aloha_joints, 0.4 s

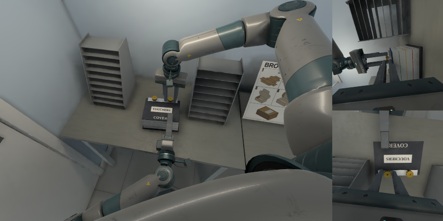R joints 89 38 -109 109 -98 71 105, 558 -190 120, 0 0 -100, 54 84 0, 35. L joints 11 9 -78 105 -73 -56 -9, 464 -157 110, 92 -40 1, 1 -1 -100, 10. Torso joints 736. Base. Camera 121 -24 710, 53 -18 -83, -31 -95 0
[0.186, 0.163, -1.355, 1.838, -1.268, -0.977, -0.164, 0.08, 1.548, 0.669, -1.909, 1.898, -1.712, 1.244, 1.827, 0.28, 0.736, 0.000, 0.000, 0.000]

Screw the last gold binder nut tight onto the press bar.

[0.183, 0.165, -1.356, 1.828, -1.266, -0.975, -0.157, 0.09, 1.574, 0.658, -1.954, 1.890, -1.695, 1.208, 0.891, 0.28, 0.740, 0.000, 0.000, 0.000]
